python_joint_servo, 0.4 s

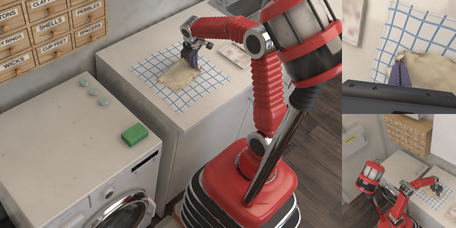R joints 9 20 103 -21 53 -7, 558 -160 931, 4 -30 -95, -18 94 -30, 3. Camera -255 931 2120, 42 -50 -76, -69 -72 10
arm.servo_j([0.149, 0.350, 1.803, -0.367, 0.931, -0.125])
arm.gripper.move(0.003)

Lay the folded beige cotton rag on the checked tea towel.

arm.servo_j([0.145, 0.349, 1.810, -0.375, 0.927, -0.117])
arm.gripper.move(0.019)
